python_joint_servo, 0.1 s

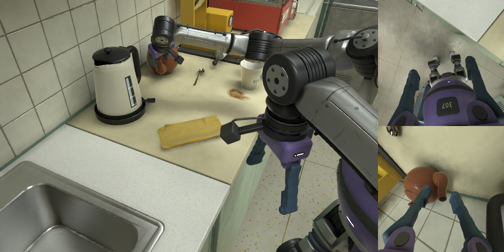R joints 47 63 -24 59 22 -91 48, 464 -793 114, -5 -64 -77, 93 25 -27, 42. L joints 99 4 -80 84 -82 101 -99, 443 -40 224, 0 0 -100, 0 -100 0, 100. Torso joints 227. Camera 687 244 623, -25 -74 -62, -95 31 0
right.servo_j([0.822, 1.092, -0.419, 1.035, 0.381, -1.588, 0.837])
right.gripper.move(0.042)
left.servo_j([1.722, 0.078, -1.396, 1.471, -1.437, 1.770, -1.722])
left.gripper.move(0.100)
torso.move(0.227)

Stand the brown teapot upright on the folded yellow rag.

right.servo_j([0.816, 1.079, -0.421, 0.973, 0.373, -1.527, 0.828])
